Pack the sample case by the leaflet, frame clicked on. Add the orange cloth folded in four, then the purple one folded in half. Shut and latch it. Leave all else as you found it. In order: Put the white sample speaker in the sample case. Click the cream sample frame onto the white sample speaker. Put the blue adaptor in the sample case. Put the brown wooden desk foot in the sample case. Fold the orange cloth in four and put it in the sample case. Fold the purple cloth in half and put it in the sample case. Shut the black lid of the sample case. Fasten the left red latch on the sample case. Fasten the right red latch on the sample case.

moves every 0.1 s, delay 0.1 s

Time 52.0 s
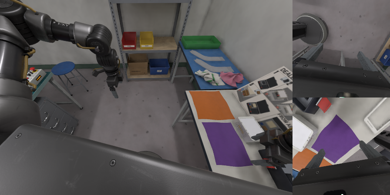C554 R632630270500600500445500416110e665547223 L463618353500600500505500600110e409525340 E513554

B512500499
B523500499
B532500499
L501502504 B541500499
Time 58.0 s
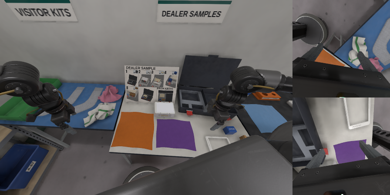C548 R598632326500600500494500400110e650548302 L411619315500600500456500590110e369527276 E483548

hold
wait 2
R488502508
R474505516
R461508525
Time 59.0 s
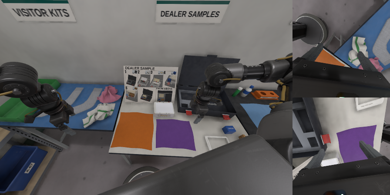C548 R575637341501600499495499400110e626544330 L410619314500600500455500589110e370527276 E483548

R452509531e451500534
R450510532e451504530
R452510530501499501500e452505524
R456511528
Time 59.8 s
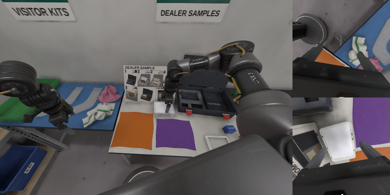C548 R540646364500600500496500400110e591549349 L411618314500600500455500589110e370526276 E483548

hold
hold
hold
R500500500
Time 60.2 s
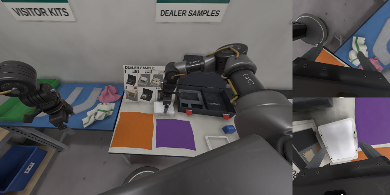C548 R540648364500600500496500400110e591549349 L410618314500600500455500589110e369526276 E483548

hold
hold
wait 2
R501505501
R501510501499499499500
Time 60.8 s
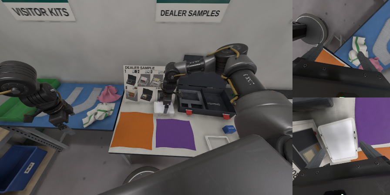C548 R540649365500600500496500400110e591550349 L410618314500600500455500589110e369526276 E483548

R501512501
R500511501500500500500
R500511500
R501511499
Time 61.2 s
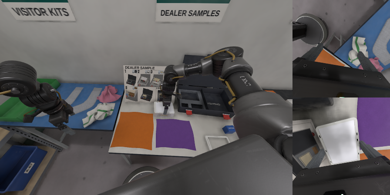C548 R540654365500600500497500400110e590553349 L410618314500600500455500589110e369526276 E483548

R501507500
hold
R499500500
R499499500500500500460
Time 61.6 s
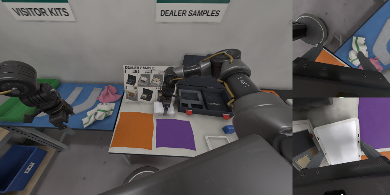C548 R540656365500600500497500400110e589555349 L410618314500600500455500589110e369526276 E483548

R499499500500500500460
R500500500500500500460
hold
hold
hold
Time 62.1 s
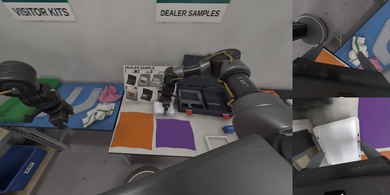C548 R540656365500600500497500400108e589555349 L410618314500600500455500589110e369526276 E483548

R500500500500500500490
R500500500500500500490
R500498500500500500490
R501490500
R502480500
R506472499
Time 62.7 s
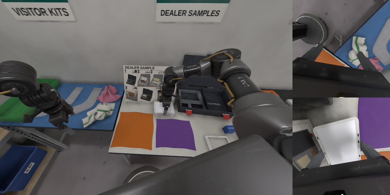C548 R540653365500600499497499400108e590552349 L410618314500600500455500589110e369526275 E483548

R511467497
R515465497e519477493
R518466497e518476492
R517472498e517481492
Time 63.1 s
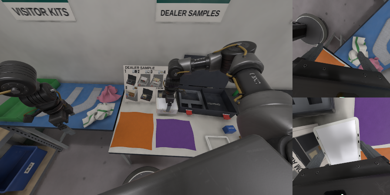C548 R545639364500600500497500400108e598543346 L410618314500600500455500589110e369526275 E483548

R512478498e514486493
R506488499e508492496
hold
hold
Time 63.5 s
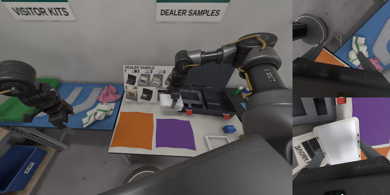C548 R550632363500600500497500400108e602539344 L410618314500600500455500589110e369526275 E483548

hold
R515498497
R533498494500502500500
R546499493
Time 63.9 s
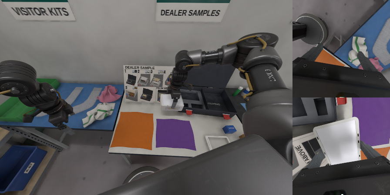C548 R554632363500600500497500400108e608539341 L411618314500600500455500589110e370526275 E483548

R552499495500502500500
R553499503500503500500
R549498513500503500500e528499480
R543498526500503499500
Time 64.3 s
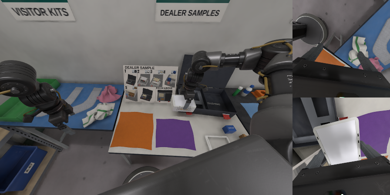C548 R575632363500600499493499400108e623541332 L410618314500600500455500589110e369526276 E483548

R536498536501503499500
R530499543
R526499547501502500500 L500500500
R523498548500503500500
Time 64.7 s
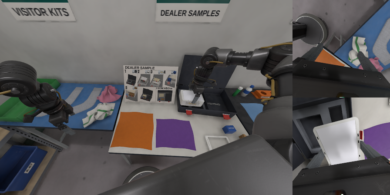C548 R591633378500600499489499401108e622541333 L410618314500600500455500589110e369526276 E483548

R522499548500503499500
R519503544501502499500
R516510537501502499500
R510518524
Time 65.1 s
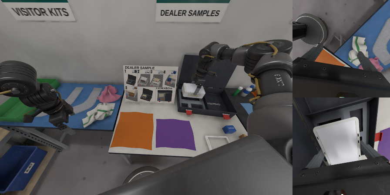C548 R601634397500600499486499401108e608545342 L411618314500600500455500589110e369526275 E483548

R503524512
R500525503
R499522500
R499513500
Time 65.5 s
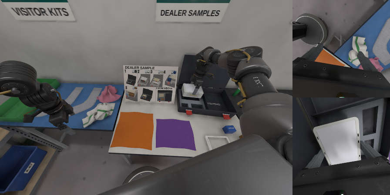C548 R603644402500600499485499401108e603553344 L410618314500600500455500589110e369526275 E483548

hold
hold
hold
hold
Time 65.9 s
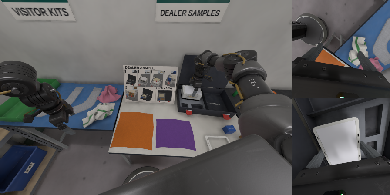C548 R602647402500600499485499401108e602554345 L410618314500600500455500589110e369526275 E483548

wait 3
R500498499
R501497498
hold
R500498499
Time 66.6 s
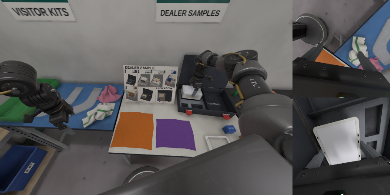C548 R603647402500600499485499401108e603554344 L410618314500600500455500589110e369526275 E483548

hold
hold
R498499500504499502500
R497500501507499504500
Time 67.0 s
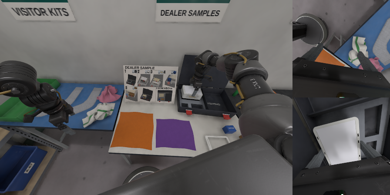C548 R602647402499600502486501401108e605553343 L411618314500600500455500589110e370526275 E483548

R500501499506500503500
R500502498503500502500
R501502496
R502501495
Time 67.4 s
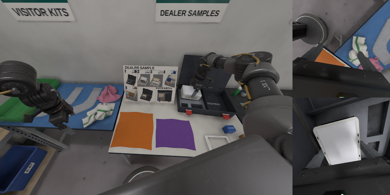C548 R602648402496600507486506401108e611554340 L410618314500600500455500589110e369526276 E483548

R502501497499500499500
R500503500497500498500
R499507501495500497500
R499509501495500497500
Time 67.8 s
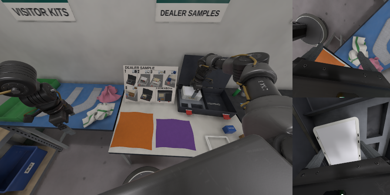C548 R602650402498600503485503401108e607556343 L410618314500600500455500589110e369526276 E483548

R499509501
R499508500
R500505500
hold
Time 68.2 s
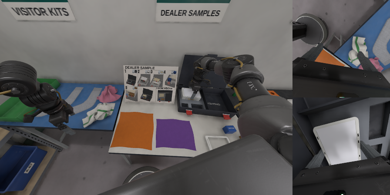C548 R602654402500600501485501401108e602559344 L410618314500600500455500589110e369526276 E483548

R499499500
hold
R499500500500500500514
hold
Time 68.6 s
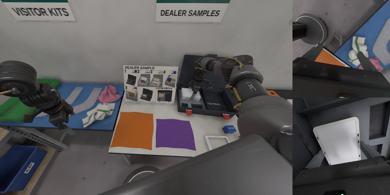C548 R602654402500600500485500401109e602559345 L410618314500600500455500589110e369526276 E483548

R499498500
R500489500
R501479500
R501476500
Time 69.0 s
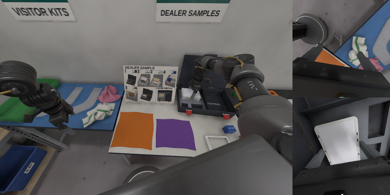C548 R602650402500600501485501401110e604556344 L411618314500600500455500589110e369526275 E483548

R500478499
R500486499
hold
hold
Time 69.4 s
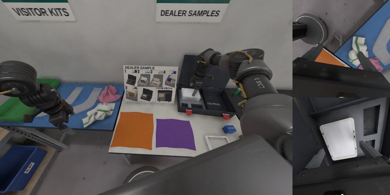C548 R602644402500600501485501401110e605552344 L411618314500600500455500589110e369526276 E483548

hold
hold
hold
R503500482
R507500463500499500500
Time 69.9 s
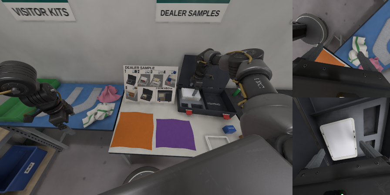C548 R602644401500600501485501401110e609551342 L411618314500600500455500589110e369526276 E483548

R511498449500498500500
R511498442
R511499438500498501500e550495458
R510499438e544497457
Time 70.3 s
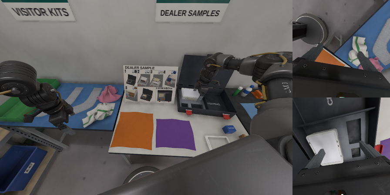C548 R606644379500600501488501401110e631549326 L410618314500600500455500589110e369526276 E483548

R510499438499498500500e539502457
R511500438499498500500e534507456
R512499438499498501500
R512499437
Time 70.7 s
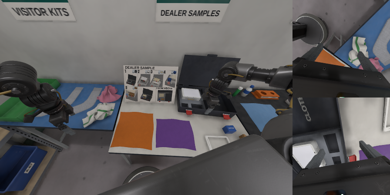C548 R611643353500600501491501400110e647551306 L411618314500600500455500589110e369526276 E483548

R512500437499498500500
R512500437
R511499439499498500500
R510501440
